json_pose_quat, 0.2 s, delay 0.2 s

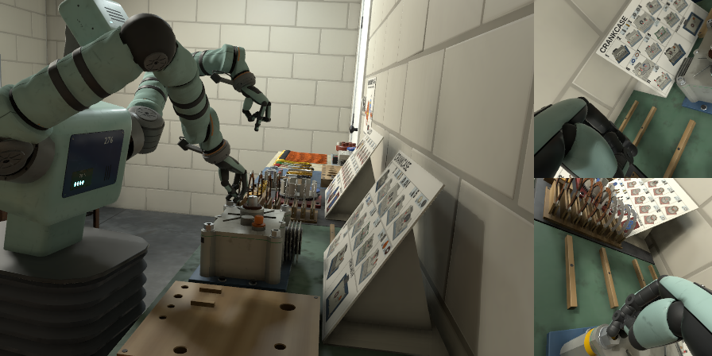R 368 176 981, 0 1 -100, 61 80 0, 0, tips 12 54 94, 17 34 99, 2 45 103. L 364 362 1139, 0 0 -100, -98 20 0, 0, tips 18 -37 67, 14 -40 105, 5 -37 62. Camera 741 -872 1241, -26 95 -18, 96 28 6
{"right": {"position": [0.368, 0.176, 0.981], "rotation": [0.001, -0.320, -0.948, -0.003], "gripper": 0.000, "thumb": [0.012, 0.054, 0.094], "index": [0.017, 0.034, 0.099], "middle": [0.002, 0.045, 0.103]}, "left": {"position": [0.364, 0.362, 1.139], "rotation": [0.002, 0.634, -0.774, 0.000], "gripper": 0.000, "thumb": [0.018, -0.037, 0.067], "index": [0.014, -0.040, 0.105], "middle": [0.005, -0.037, 0.062]}}

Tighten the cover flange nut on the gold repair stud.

{"right": {"position": [0.364, 0.170, 0.979], "rotation": [-0.001, -0.321, -0.947, 0.001], "gripper": 0.022, "thumb": [0.012, 0.022, 0.104], "index": [0.019, 0.058, 0.105], "middle": [0.004, 0.057, 0.105]}, "left": {"position": [0.361, 0.359, 1.142], "rotation": [0.001, 0.634, -0.774, 0.000]}}
